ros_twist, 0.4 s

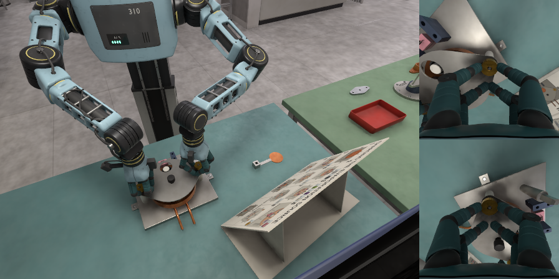R 545 24 946, 0 0 -100, -100 1 0, 22, tips 19 -18 130, 19 20 131, -19 9 128, -19 -9 128. L 498 185 947, 0 0 -100, 29 96 0, 21, tips 19 19 130, 19 -18 130, -19 -6 127, -19 5 127. Base. Camera 955 197 1555, -69 5 -72, 11 99 -3

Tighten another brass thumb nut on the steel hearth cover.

right_twist: {linear: {x: 0.029, y: -0.024, z: -0.001}, angular: {x: 0.00, y: 0.02, z: -2.05}}
right_gripper: {position: 0.006}
right_thumb: {thumb_x: 0.000, thumb_y: 0.019, thumb_z: -0.011}
right_index: {index_x: 0.000, index_y: -0.031, index_z: -0.021}
right_middle: {middle_x: 0.000, middle_y: -0.029, middle_z: -0.018}
right_ring: {ring_x: 0.000, ring_y: 0.029, ring_z: -0.018}
left_twist: {linear: {x: -0.032, y: -0.021, z: 0.001}, angular: {x: 0.00, y: 0.00, z: -2.19}}
left_gripper: {position: 0.005}
left_thumb: {thumb_x: 0.000, thumb_y: -0.008, thumb_z: -0.005}
left_index: {index_x: 0.000, index_y: 0.012, index_z: -0.011}
left_middle: {middle_x: 0.000, middle_y: 0.007, middle_z: -0.006}
left_ring: {ring_x: 0.000, ring_y: -0.007, ring_z: -0.006}
cmd_vel: {linear: {x: 0.000, y: 0.000}, angular: {z: 0.000}}
